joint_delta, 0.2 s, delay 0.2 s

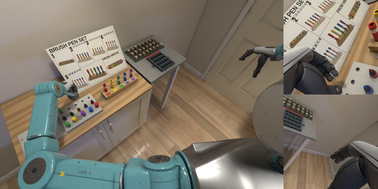R joints 70 49 -26 116 60 -110 39, 484 -296 302, 0 0 -100, 100 0 0, 96, tips 15 -12 123, 21 106 124, 4 106 125. L joints 32 79 -23 77 82 -54 -5, 489 595 120, 1 0 -100, -100 -8 -1, 19, tips 15 -30 124, 24 -63 125, 7 -64 126. Torso joints 340. Base. Camera 53 309 742, 56 -11 -82, -10 -99 6

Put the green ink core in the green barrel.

R501500499500500500500500 L469509540312637487260499t500500500i499499500m500500500 B500500500
